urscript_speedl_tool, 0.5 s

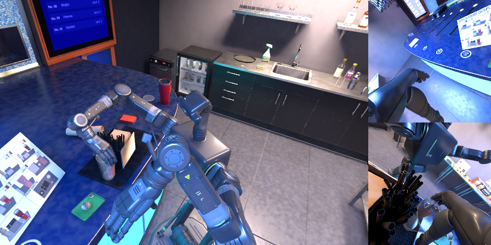R -342 799 758, -1 100 -1, 94 0 -35, 96, tips 16 -12 123, 21 106 124, 4 106 126, -12 107 122, -28 105 102. L -93 531 301, 0 100 1, 83 -1 56, 96, tips 15 12 123, 21 -106 124, 4 -106 125, -13 -107 122, -28 -104 102. Base. Camera 948, 4 59 81, 100 -7 0

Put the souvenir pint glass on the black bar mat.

speedl(in_tool([0.000, 0.000, -0.028, 0.00, 0.00, 0.00]), a=5) # right
rq_move(0) # right
set_thumb([0.000, 0.000, 0.000]) # right
set_index([0.000, 0.000, 0.000]) # right
set_middle([0.000, 0.000, 0.000]) # right
set_ring([0.000, 0.000, 0.000]) # right
set_little([0.000, 0.000, 0.000]) # right
speedl(in_tool([0.000, 0.000, 0.000, 0.00, 0.00, 0.00]), a=5) # left
rq_move(0) # left
set_thumb([0.000, 0.000, 0.000]) # left
set_index([0.000, 0.000, 0.000]) # left
set_middle([0.000, 0.000, 0.000]) # left
set_ring([0.000, 0.000, 0.000]) # left
set_little([0.000, 0.000, 0.000]) # left
set_base([0.000, 0.000, 0.000])
